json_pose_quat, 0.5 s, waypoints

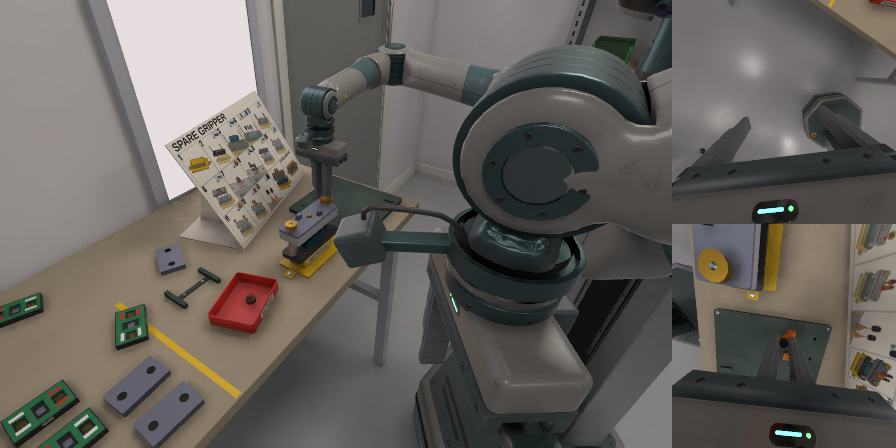R 580 -287 64, 0 0 -100, 81 -58 0, 16. L 462 429 276, 0 0 -100, 0 -100 0, 128. Base. Camera 563 588 604, -2 -81 -59, -100 3 -1
{"right": {"position": [0.580, -0.287, 0.064], "rotation": [0.001, -0.889, -0.457, 0.001], "gripper": 0.016}, "left": {"position": [0.462, 0.429, 0.276], "rotation": [0.001, 1.000, 0.000, -0.001], "gripper": 0.128}, "base": [0.000, 0.000, 0.000]}

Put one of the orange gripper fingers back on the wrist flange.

{"right": {"position": [0.580, -0.285, 0.068], "rotation": [0.001, -0.892, -0.452, -0.001], "gripper": 0.000}}
